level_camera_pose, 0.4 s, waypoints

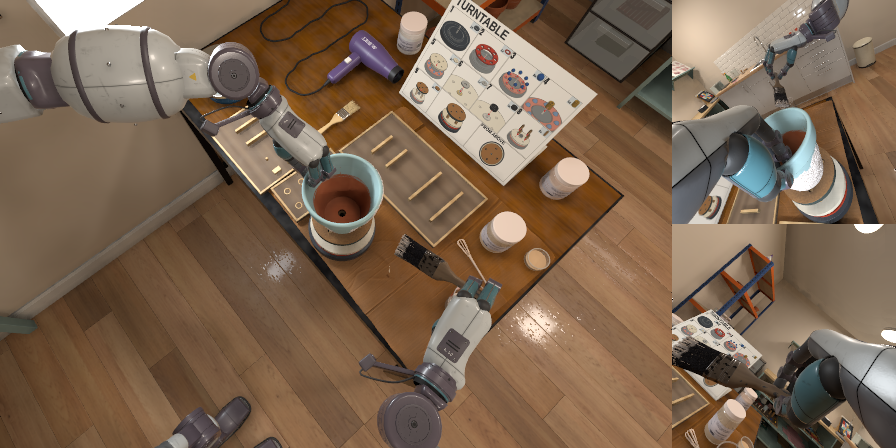R 242 672 103, 55 68 48, 35 -72 60, 8, tips 22 45 152, 34 73 154, 9 73 154. L -62 699 363, 12 99 -7, -86 14 49, 0, tips 21 -47 152, 33 -66 154, 10 -66 153. Base. Camera 1695, -1 94 34, 100 1 0
R561668276555568548535428560008t500500500i500500500m500500500 L485675341512599493414514549000t500500500i500500500m500500500 B500500500

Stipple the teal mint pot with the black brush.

R566660275566560545513432572000t503523491i498488496m499488495 Lt502477491i498509497m497512493
